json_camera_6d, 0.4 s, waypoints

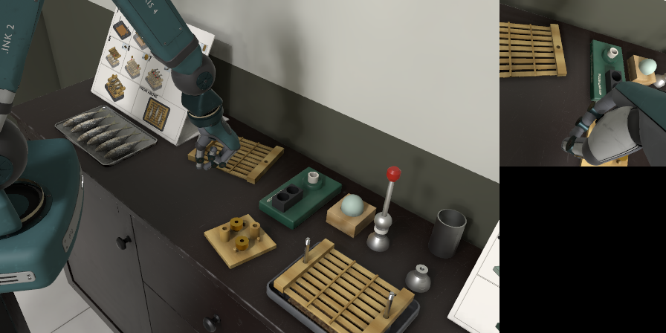R -91 1 1033, -44 71 55, 88 21 43, 0, tips 22 37 125, 21 51 122, 5 40 64. Base. Camera 1597, 1 -80 -60
{"arm": {"position": [-0.091, 0.001, 1.033], "rotation": [-0.188, -0.668, 0.720, 0.878, 0.214, 0.427], "gripper": 0.000, "thumb": [0.022, 0.037, 0.125], "index": [0.021, 0.051, 0.122], "middle": [0.005, 0.040, 0.064]}, "base": [0.000, 0.000, 0.000]}

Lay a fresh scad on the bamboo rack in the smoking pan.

{"arm": {"position": [-0.199, -0.053, 1.133], "rotation": [-0.480, -0.572, 0.665, 0.725, 0.169, 0.668], "gripper": 0.000, "thumb": [0.022, 0.037, 0.125], "index": [0.021, 0.047, 0.122], "middle": [0.005, 0.040, 0.064]}, "base": [0.000, 0.000, 0.000]}
